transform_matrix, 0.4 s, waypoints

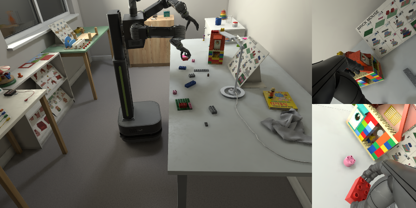R 480 3 805, 1 0 -100, 100 -1 1, 42, tips 12 12 105, 20 67 106, 6 67 105, -8 35 47, -18 35 43. L 516 -57 1071, 0 0 -100, -100 0 0, 81, tips 13 10 103, 18 -89 104, 3 -90 105, -11 -90 102, -24 -88 86. Base. Camera 104 -1810 1527, 4 84 -55, 99 -8 -6
right matrix: 0.007 1.000 0.008 0.480 1.000 -0.007 0.003 0.003 0.003 0.008 -1.000 0.805; gripper: 0.042; thumb: 0.012 0.012 0.105; index: 0.020 0.067 0.106; middle: 0.006 0.067 0.105; ring: -0.008 0.035 0.047; little: -0.018 0.035 0.043
left matrix: 0.001 -1.000 -0.002 0.516 -1.000 -0.001 0.001 -0.057 -0.001 0.002 -1.000 1.071; gripper: 0.081; thumb: 0.013 0.010 0.103; index: 0.018 -0.089 0.104; middle: 0.003 -0.090 0.105; ring: -0.011 -0.090 0.102; little: -0.024 -0.088 0.086
base: 0.000 0.000 0.000

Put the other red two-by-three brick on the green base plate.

right matrix: 0.007 1.000 0.006 0.478 1.000 -0.007 0.001 -0.001 0.001 0.006 -1.000 0.806; gripper: 0.028; thumb: 0.013 0.027 0.103; index: 0.019 0.060 0.105; middle: 0.006 0.059 0.103; ring: -0.008 0.036 0.047; little: -0.018 0.034 0.044
left matrix: 0.001 -1.000 -0.002 0.516 -1.000 -0.001 0.003 -0.057 -0.003 0.002 -1.000 1.071
